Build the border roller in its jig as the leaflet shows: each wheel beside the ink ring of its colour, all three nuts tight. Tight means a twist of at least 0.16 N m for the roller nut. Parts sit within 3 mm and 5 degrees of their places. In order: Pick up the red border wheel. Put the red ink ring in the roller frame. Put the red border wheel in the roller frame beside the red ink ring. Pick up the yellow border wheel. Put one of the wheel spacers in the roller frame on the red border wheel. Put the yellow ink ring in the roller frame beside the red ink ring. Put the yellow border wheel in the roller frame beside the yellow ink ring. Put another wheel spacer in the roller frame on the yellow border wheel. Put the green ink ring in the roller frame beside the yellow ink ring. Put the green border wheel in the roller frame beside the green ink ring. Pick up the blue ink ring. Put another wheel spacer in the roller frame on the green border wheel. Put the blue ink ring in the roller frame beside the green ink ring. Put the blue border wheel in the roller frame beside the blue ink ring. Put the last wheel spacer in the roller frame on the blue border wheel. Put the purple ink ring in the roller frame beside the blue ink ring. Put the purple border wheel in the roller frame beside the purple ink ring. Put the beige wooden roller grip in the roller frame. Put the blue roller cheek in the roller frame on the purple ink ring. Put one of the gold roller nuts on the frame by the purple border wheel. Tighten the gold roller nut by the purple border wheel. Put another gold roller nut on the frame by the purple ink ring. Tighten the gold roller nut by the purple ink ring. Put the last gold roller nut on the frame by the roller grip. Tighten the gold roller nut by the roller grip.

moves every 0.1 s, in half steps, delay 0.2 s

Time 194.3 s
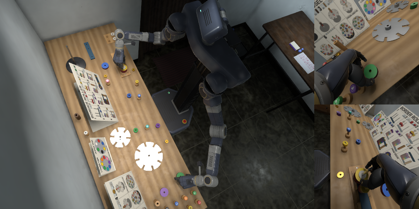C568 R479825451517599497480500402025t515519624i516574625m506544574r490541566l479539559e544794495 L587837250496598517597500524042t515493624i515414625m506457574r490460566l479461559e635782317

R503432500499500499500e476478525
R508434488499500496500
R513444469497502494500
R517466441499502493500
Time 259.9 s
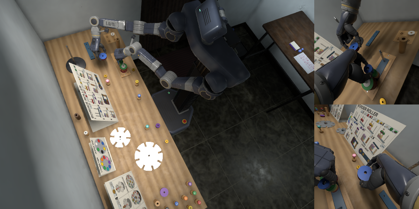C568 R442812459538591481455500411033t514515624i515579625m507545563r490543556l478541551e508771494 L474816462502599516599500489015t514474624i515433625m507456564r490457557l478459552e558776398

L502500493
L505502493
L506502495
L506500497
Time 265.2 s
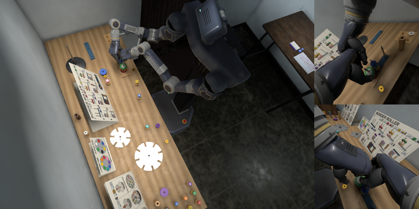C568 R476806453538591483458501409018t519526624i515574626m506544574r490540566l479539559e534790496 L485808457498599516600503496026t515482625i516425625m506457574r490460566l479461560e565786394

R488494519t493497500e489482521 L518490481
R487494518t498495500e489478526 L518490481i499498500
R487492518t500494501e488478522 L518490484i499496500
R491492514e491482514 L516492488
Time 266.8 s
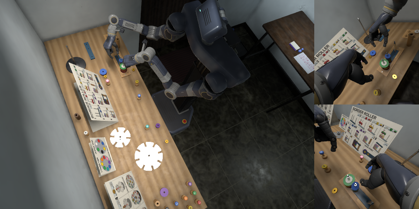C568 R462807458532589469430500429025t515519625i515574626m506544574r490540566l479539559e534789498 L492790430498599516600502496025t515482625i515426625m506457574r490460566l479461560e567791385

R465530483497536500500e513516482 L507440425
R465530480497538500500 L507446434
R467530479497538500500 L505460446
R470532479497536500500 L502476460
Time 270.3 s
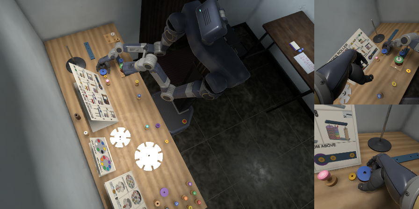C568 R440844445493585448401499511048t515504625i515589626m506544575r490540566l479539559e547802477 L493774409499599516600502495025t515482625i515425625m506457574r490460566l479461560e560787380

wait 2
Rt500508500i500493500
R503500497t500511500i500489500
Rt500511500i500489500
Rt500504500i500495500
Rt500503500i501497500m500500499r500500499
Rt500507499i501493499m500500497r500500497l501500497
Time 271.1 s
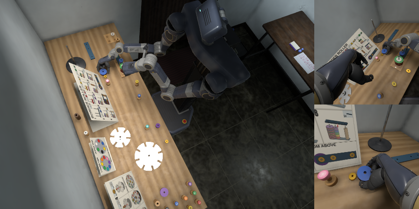C568 R440845445493585448401499512034t515513625i515580626m506544575r490540566l479539559e547802477 L493774409499599516600502495025t515482625i515425625m506457574r490460566l479461560e560787380

hold
Rt500509499i500491499m500500497r500500497
Ri500491499m500500497r500500497l501500498
Rt500510499m500500497l501500498
Ri501491499m500500497r500500497l500500498
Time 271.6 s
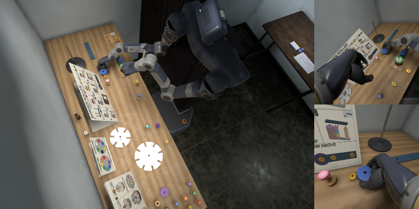C568 R440845445493585448401500512032t515514624i515579625m506544572r490540563l479539557e547802477 L493774409499599516600502496025t515482625i515425625m506457574r490460566l479461560e560787380

Rm500500497r500500497l500500498
hold
Rt500509499m500500497r500501497l500501498
R503494500 L504496496
R504478499503498500500m500500497 L505482479
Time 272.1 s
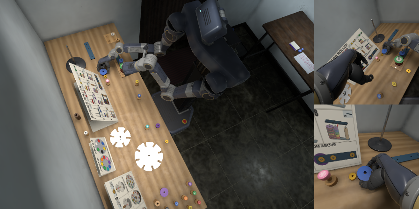C568 R440845445493585448401499512032t515514624i515578625m506544567r490540559l479539553e547802477 L493774409499599516600502495025t515482625i515425625m506457574r490460566l479461560e560787380

R507460499507498499500m500501498r500501499l500501499 L507468458500502500500
R517446498517498498500 L515460437500506500500
R526442495526496498500 L521458423500508500500
R523458492520496498500t501509499r500502499l500501499 L519470441500506500500
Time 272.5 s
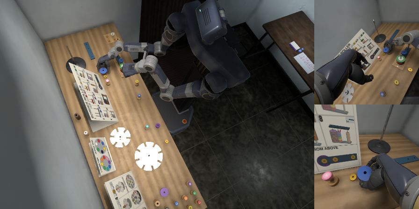C568 R441837445495588453401500510033t515514624i515578625m506545563r490541557l478541552e548802477 L494768400499599516600502494025t515482625i515425625m506457574r490460566l479461560e557785378

R514478492511498498500 L515484469
R512488495507498499500 L505478485501500504500e483490455
R510490496508498500500 L502474487e476482389
R512490495508498500500 L512496481500500497500e484478362
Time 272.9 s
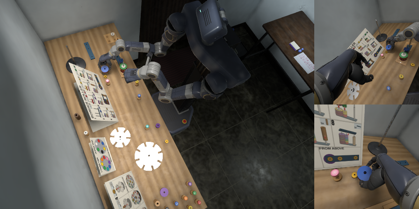C568 R445831444497593463400500508033t515514624i515578625m506545563r490543556l478542551e548803476 L497762392498599516600504491025t515482625i515425625m506457574r490460566l479461560e553783371

R512490492507498499500 L519508477500500494500e498486409
R512488492507498499500 L516498479
R512488495507498499500 L512490486
R511490498507500499500 L510490488500498500500e498494483
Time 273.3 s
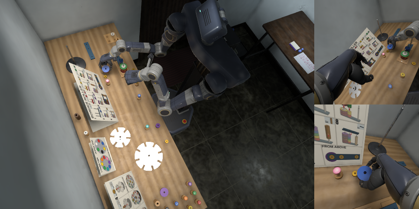C568 R447829443497595469400500507033t515514624i515578625m506545563r490543556l478542551e548803476 L499761387499599516600502491025t515482625i515425625m506457574r490460566l479461560e551780352

R517488489513498499500 L517486474e499482449
R535484473524496500500 L533474448500496500500e507462398
R550482460534494499500 L545472434500494500500e519456385
R557486453537494499500 L545482445500494500500e523472416
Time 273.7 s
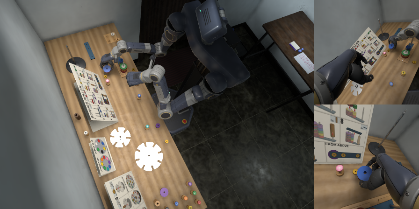C568 R450828442498597477400500506033t515514624i515578625m506545563r490543556l478542551e548803475 L502759383499599516600502492025t515482625i515425625m506457574r490460566l479461560e551778346

R556494451537494499500 L532492467e520486448
R553498451537494499500 L516498488
R547500448537494499500e460492501
R545506442537494499500e442486499
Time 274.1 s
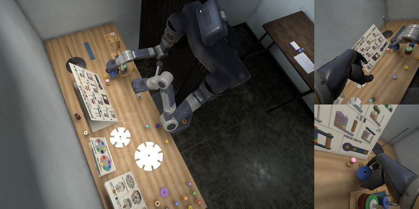C568 R464825431500600509400499501033t515514624i515578625m506545563r490543556l478542551e548804471 L510755372498599516600503496025t515482625i515425625m506457574r490460566l479461560e556771326

R544510438538494500500e431484487
R542510434537494501500e425480471
R540512431537494501500
R535516429537494501500
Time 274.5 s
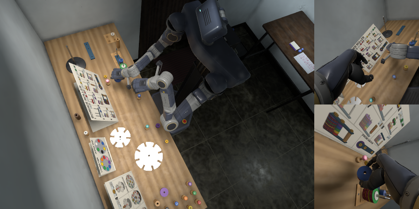C568 R472827420498594534400499497033t515514624i515578625m506545563r490543556l478542551e538801470 L509756373499599515600502496025t515482625i515425625m506457574r490460566l479461560e556771327

R531520428537494501500
R530522429535492503500
R531522433535492503500
R529520440535494503500 L503498500
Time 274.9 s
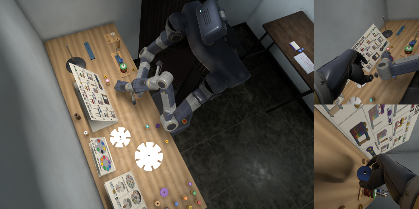C568 R479831403494578562400499491033t516514624i515578625m506545563r490543556l478542551e521794451 L509756373498599515600502496025t515482625i515425625m506457574r490460566l479461560e556771327

R525518450532494503500
R517516462530494503500
R512516478525494504500
R506522492515496502500
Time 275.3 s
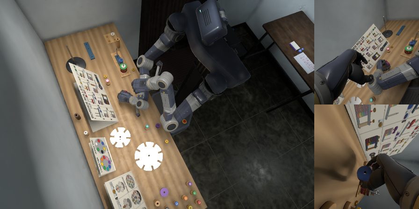C568 R484835393489559580401499487033t516514624i515578625m506545563r490543556l478542551e520788432 L509756372498599516600502496025t515482625i515425625m506457574r490460566l479461560e556771327

R501522499506498500500
R501512501
R501502501500500500500
hold
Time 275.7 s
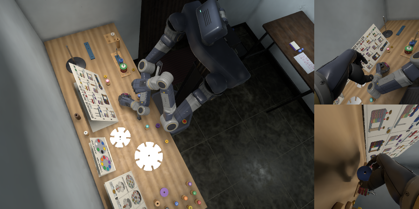C568 R485839391487553584401499485033t516514624i515578625m506545563r490543556l478542551e522787427 L509756372498599516600502496025t515482625i515425625m506457574r490460566l479461560e556771327

hold
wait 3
R501500504 L501498504
hold
L500500503
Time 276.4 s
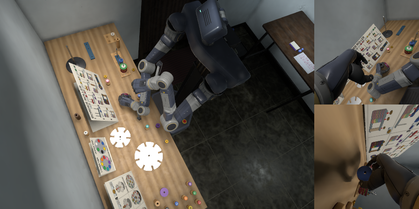C568 R485839391487553584401499485033t516514624i515578625m506545563r490543556l478542551e522787427 L509756372498599516600502496025t515482625i515425625m506457574r490460566l479461560e556771327

hold
hold
L503498503
R501500501
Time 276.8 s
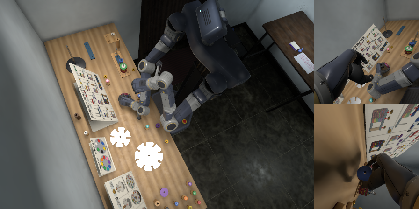C568 R485839392487553584401499485033t516514624i515578625m506545563r490543556l478542551e522787427 L509756373498599516600502496025t515482625i515425625m506457574r490460566l479461560e556771327

R501504501
R501506501
R501504501
R501504501
hold
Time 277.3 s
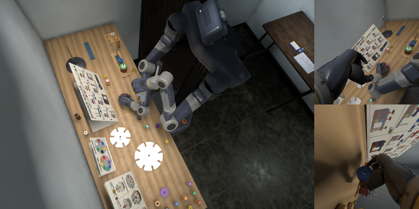C568 R485840392487553584401499485033t516514624i515578625m506545563r490543556l478542551e523787426 L509755373498599516600502496025t515482625i515425625m506457574r490460566l479461560e556771327

R501502501
R501502501
hold
hold
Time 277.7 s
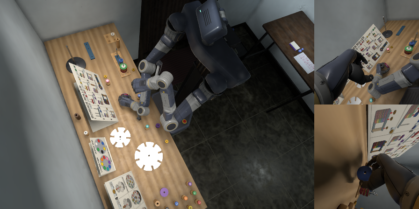C568 R485841392487553584401499485033t515514624i515578625m506545563r490543556l478542551e523787426 L509755373498599516600502496025t515482625i515425625m506457574r490460566l479461560e556771327

Rt500505500i501494500
Rt500501500i500499500
Rt500499500i500501500
Rt500498500i500503500
Rt500496500i500503500
Rt500494500i500506500m500500502r500499501l500499501
Rt500492500i500508500m500499505r500497503
Rm500500506r500498506l501498505
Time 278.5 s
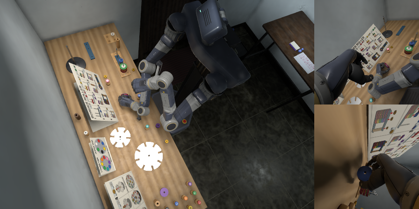C568 R485841392487553584401499485038t515511624i515582625m506545563r490543556l478542551e523787426 L509756373498599516600502496025t515482625i515425625m506457574r490460566l479461560e556771327

Rm500500506r500499504l501499504
Rt500499500m500500506r500500503l501499506
Rr500500502
Rm500499503l500499504
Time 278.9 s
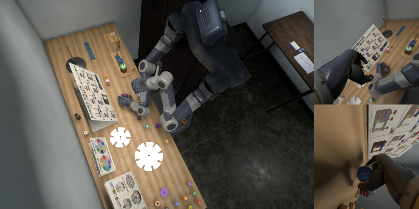C568 R485841392487553584401499485048t515504624i515589625m506544570r490540561l479540555e523787426 L509755373498599516600502496025t515482625i515425625m506457574r490460566l479461560e556771327

Rr500500502l500500502
Rr500500502l500500501
hold
Rr500500502
hold
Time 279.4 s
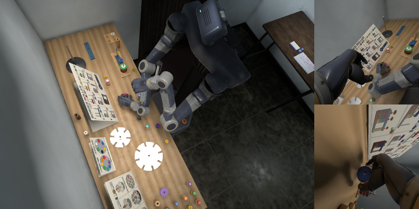C568 R485841392487553584401499485047t515504624i515589625m506543574r491540565l479539559e523787426 L509755373498599516600502496025t515482625i515425625m506457574r490460566l479461560e556771327

hold
R501484501
R501466501
R501454501
R501450504e511516515
R497452514497500500500e533534524
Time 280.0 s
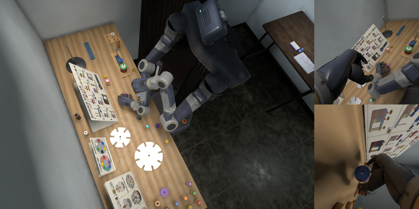C568 R485836391487553584401500485047t515504624i515589625m506543574r491540566l479539559e521787428 L509755373498599516600502496025t515482625i515425625m506457574r490460566l479461560e556771327

R493458531493502498500e534536534
R485460557486504499500e523534558
R480460578479506498500e520534577
R482460593473508498500
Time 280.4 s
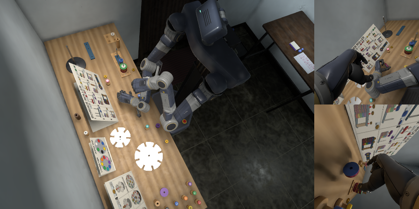C568 R483826396488557581401500486047t515504624i515589625m506543574r491540566l479539559e527795437 L509755373498599516600502496025t515482625i515425625m506457574r490460566l479461560e555771327

R485462598472508499500
R489464600472508499500
R495468600470508497500 L501500501
R494470603469508499500 L495510510492498500500e498488491
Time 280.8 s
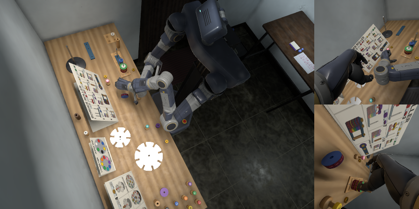C568 R480819413493571570400499491047t515504624i515589625m506543574r491540566l479539559e534801451 L509756373498599516600502496025t515482625i515425625m506457574r490460566l479461560e555771327

R493470604470508500500 L488526522482496501500e494474484
R490472604472508502500 L480552532473494500500e494468479
R487474604470508500500 L476576536467494500500e491464481
R490476602470508500500 L473590536465494500500e484478501
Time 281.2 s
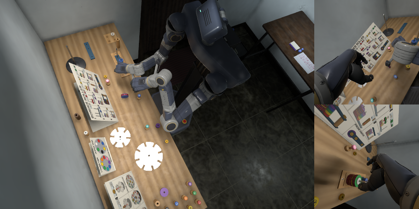C568 R478812438498588548400499498047t515504624i515589625m506543574r491540566l479539559e554806461 L507760376498600506600502498025t515482625i515425625m506457574r490460566l479461560e554766324

R490478599472508502500 L470596536465494500500e478496529
R488480599473506503500 L467596538465494500500e471502546
R482482598473506503500 L466594540463492499500e467502558
R478490600474504502500 L463594540463492499500e465502568
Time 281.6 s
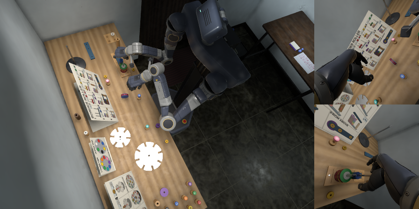C568 R475807460500596527400499504047t515504624i515589625m506543574r491540566l479539559e559806461 L500781383500598479600501502025t515482625i515425625m506457574r490460566l479461560e549763329

R475496599474504502500 L460596539465492497500e469504575
R471504598474504502500 L460596537466492496500e474508587
R469514594476502500500 L463596534466492496500e479508595
R473532580474502502500 L472596529466492496500e486510600
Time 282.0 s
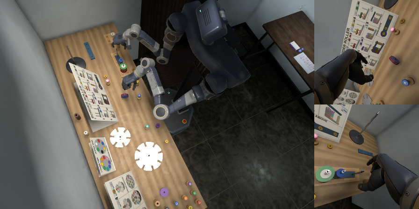C568 R469806481499600507400499508047t515504624i515589625m506543574r491540566l479539559e550805465 L491802390505588452600499508025t515482625i515425625m506457574r490460566l479461560e542764346

R478546561476504503500 L481592520469492496500
R486548538481504503500 L492576512477494499500
R495540515486504502500 L501556504489498500500
R501522501 L506530500496500498500
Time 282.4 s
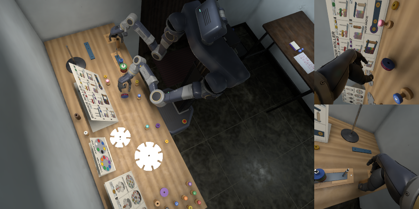C568 R463813496499599489400500509047t515504624i515589625m506543574r491540566l479539559e546804470 L485820395511574434599498514025t515482625i515425625m506457574r490460566l479461560e540766363

R503506497499500501500
hold
hold
hold
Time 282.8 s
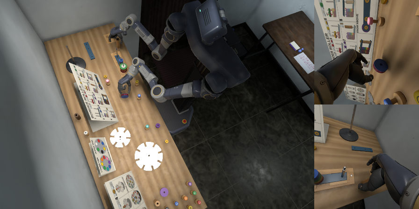C568 R462819498498598483401499511047t515504624i515589625m506543574r491540566l479539559e547804469 L485827395512570429599499515025t515482625i515425625m506457574r490460566l479461560e542768369

hold
hold
R503496497 L503500497
hold
R503496497 L503498497
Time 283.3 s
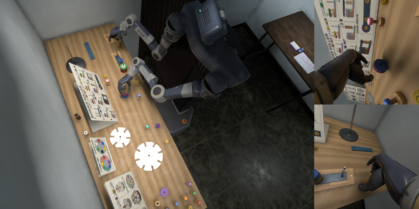C568 R462819498498598483401499511047t515504624i515589625m506543574r491540566l479539559e547804469 L485827395512570430599499515025t515482625i515425625m506457574r490460566l479461560e542768369

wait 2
Lt500503499i500496500
L501500499t500512499i500488500
Lt500514499i500486500
L503500500t500511500
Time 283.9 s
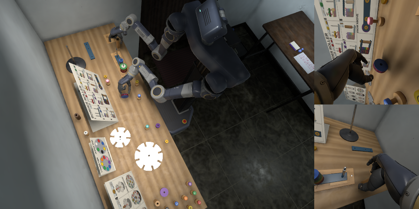C568 R462818498498598483401500511047t515504624i515589625m506543574r491540566l479539559e547804469 L485827395512570430599499515026t515482625i515425625m506457574r490460566l479461560e542768369

Lt500505500
hold
hold
hold
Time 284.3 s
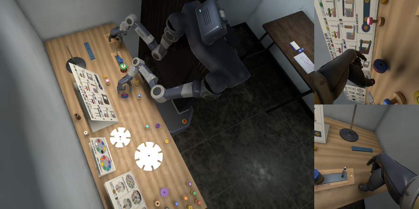C568 R462818498498598483401499511047t515504624i515589625m506543574r491540566l479539559e547804469 L485828395512570430599499515047t515496624i515411625m506457574r490460566l479461560e542768369

L501500499
L501510499501500501500
L500522500500502503500
L500530497500502503500
L500532497501502501500
L500530497
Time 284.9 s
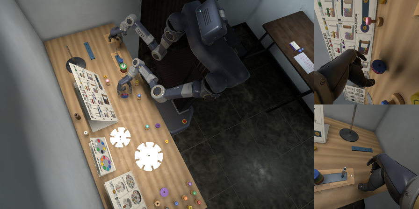C568 R462818498498598483401499511047t515504624i515589625m506543574r491540566l479539559e547804469 L485830395511570430599499515047t515496624i515411625m506457574r490460566l479461560e543769370

L501530499
L503528500
L503522500
L504512499
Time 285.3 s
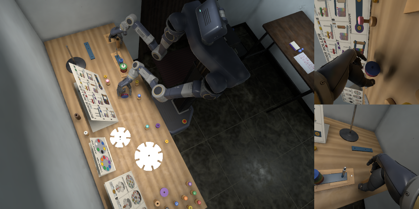C568 R462818498498598483401499511047t515504624i515589625m506543574r491540566l479539559e547804469 L484838395510571430599500514047t515496624i515411625m506457574r490460566l479461560e544772372

hold
hold
L501498499
hold
